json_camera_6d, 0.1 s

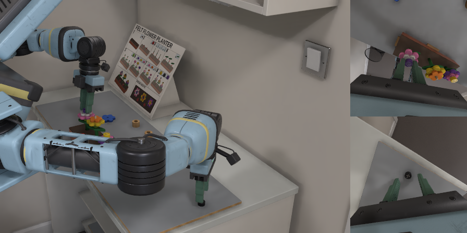R 74 207 1244, -1 90 44, -28 42 -86, 48. L -301 -29 1533, -15 94 31, 71 31 -62, 20. Base. Camera 784, 1 -90 -44
{"right": {"position": [0.074, 0.207, 1.244], "rotation": [0.959, 0.136, -0.248, -0.282, 0.417, -0.864], "gripper": 0.048}, "left": {"position": [-0.301, -0.029, 1.533], "rotation": [0.684, -0.128, 0.719, 0.715, 0.315, -0.624], "gripper": 0.020}, "base": [0.000, 0.000, 0.000]}

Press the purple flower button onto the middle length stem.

{"right": {"position": [0.074, 0.207, 1.244], "rotation": [0.959, 0.136, -0.248, -0.282, 0.417, -0.864], "gripper": 0.048}, "left": {"position": [-0.301, -0.030, 1.533], "rotation": [0.683, -0.128, 0.719, 0.715, 0.317, -0.623], "gripper": 0.000}, "base": [0.000, 0.000, 0.000]}
